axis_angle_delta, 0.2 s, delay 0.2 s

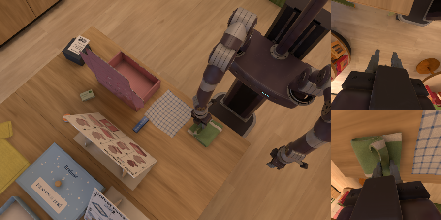R 380 -81 38, 0 25 -97, 2 -97 -25, 24. L 339 296 123, 0 0 -100, -100 -2 0, 36. Base. Camera 873 13 1355, -30 -21 -93, -64 77 4

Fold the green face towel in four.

right position: 0.0 -1.1 -0.1; rotation: -1.00 0.00 -0.03 10.7; gripper: 2.8
left position: 0.0 0.0 0.0; rotation: -0.99 -0.14 -0.01 0.1
base: 0.0 0.0 0.0
